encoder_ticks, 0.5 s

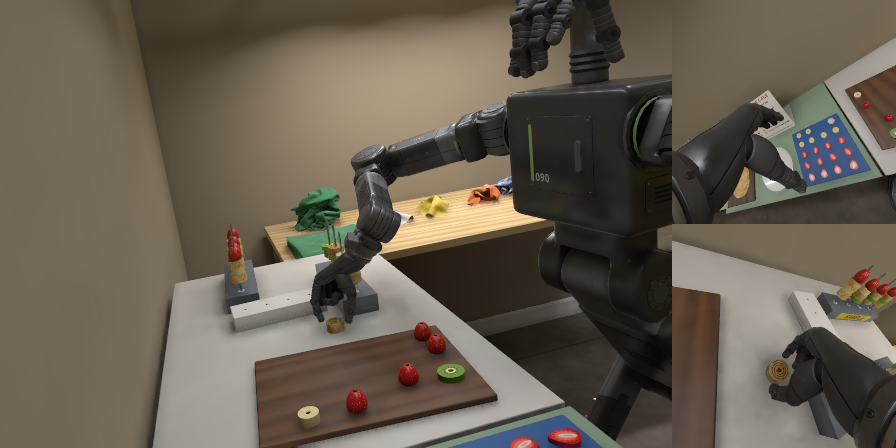R joints 72 53 -94 119 -147 87 -59, 452 -244 29, 12 13 -98, 70 -71 0, 31, tips 15 15 124, 15 78 125, 6 44 74, -10 40 66, -21 39 59. L joints 118 62 -56 104 91 -115 40, 362 328 484, 0 0 -100, -100 1 0, 96, tips 15 12 123, 21 -106 124, 4 -106 125, -13 -107 122, -28 -104 102. Torso joints 336. Base. Camera 785 761 480, -33 -91 -23, -92 37 -13
2863,2649,977,3397,374,3041,1382,31,15,15,124,15,78,125,6,44,74,-10,40,66,-21,39,59,3388,2755,1410,3229,3087,736,2505,96,15,12,123,21,-106,124,4,-106,125,-13,-107,122,-28,-104,102,336,0,0,2048

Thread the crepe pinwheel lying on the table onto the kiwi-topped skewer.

2850,2645,970,3384,358,3028,1388,21,15,19,124,15,73,125,6,44,74,-10,40,65,-21,39,59,3388,2754,1410,3228,3087,736,2505,96,15,12,123,21,-106,124,4,-106,125,-13,-107,122,-28,-104,102,336,0,0,2048
